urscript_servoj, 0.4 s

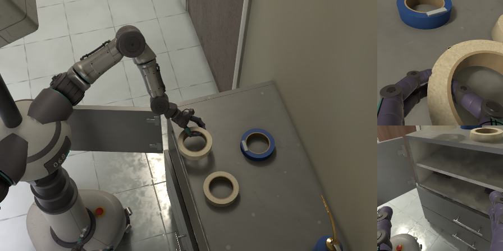R joints 114 54 22 111 38 -39 -61, 304 -119 851, 16 93 -32, 99 -17 2, 83, tips 0 -50 96, 8 49 97, -8 49 97. L joints 139 55 -3 116 -8 36 48, 395 350 849, 82 12 -56, 15 -99 0, 9, tips 0 11 95, 8 -10 96, -8 -10 96. Torso joints 255. Camera 775 -437 2358, -24 45 -86, 88 48 0
servoj([1.9854, 0.9443, 0.3867, 1.9443, 0.6677, -0.6810, -1.0605]) # right
rq_move(0) # right
set_thumb([0.000, -0.050, 0.096]) # right
set_index([0.008, 0.049, 0.097]) # right
set_middle([-0.008, 0.049, 0.097]) # right
servoj([2.4188, 0.9533, -0.0547, 2.0164, -0.1433, 0.6227, 0.8355]) # left
rq_move(227) # left
set_thumb([0.000, 0.011, 0.095]) # left
set_index([0.008, -0.010, 0.096]) # left
set_middle([-0.008, -0.010, 0.096]) # left
set_torso([0.255])

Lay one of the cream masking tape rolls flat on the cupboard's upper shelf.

servoj([2.3172, 0.7392, 0.1151, 2.2637, 0.1654, 1.0139, 0.8845]) # left
rq_move(255) # left
set_thumb([0.000, -0.022, 0.064]) # left
set_index([0.008, 0.019, 0.076]) # left
set_middle([-0.008, 0.019, 0.076]) # left
